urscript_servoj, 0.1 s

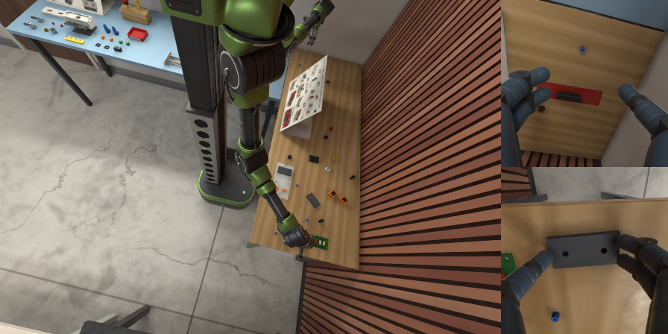R joints 44 6 72 35 -54 118, 442 -495 24, 0 1 -100, -100 -5 0, 68, tips 0 -43 146, 12 42 146, -12 42 147. L joints 61 21 83 -24 -71 -143, 322 736 207, 0 0 -100, -11 99 0, 72, tips 0 45 145, 12 -44 147, -12 -44 147. Torso joints 803. Base. Camera 133 -630 1069, 1 41 -91, 97 21 11
servoj([0.7656, 0.1022, 1.2584, 0.6189, -0.9406, 2.0675]) # right
rq_move(118) # right
set_thumb([0.000, -0.043, 0.146]) # right
set_index([0.012, 0.042, 0.146]) # right
set_middle([-0.012, 0.042, 0.147]) # right
servoj([1.0600, 0.3581, 1.4502, -0.4109, -1.2344, -2.4963]) # left
rq_move(110) # left
set_thumb([0.000, 0.045, 0.145]) # left
set_index([0.012, -0.044, 0.147]) # left
set_middle([-0.012, -0.044, 0.147]) # left
set_torso([0.803])
set_base([0.000, 0.000, 0.0000])

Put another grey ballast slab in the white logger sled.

servoj([0.7660, 0.1023, 1.2565, 0.6200, -0.9384, 2.0656]) # right
rq_move(133) # right
set_thumb([0.000, -0.038, 0.146]) # right
set_index([0.012, 0.037, 0.146]) # right
set_middle([-0.012, 0.038, 0.147]) # right
rq_move(111) # left
set_index([0.012, -0.044, 0.146]) # left
set_base([0.000, 0.000, -0.0003])
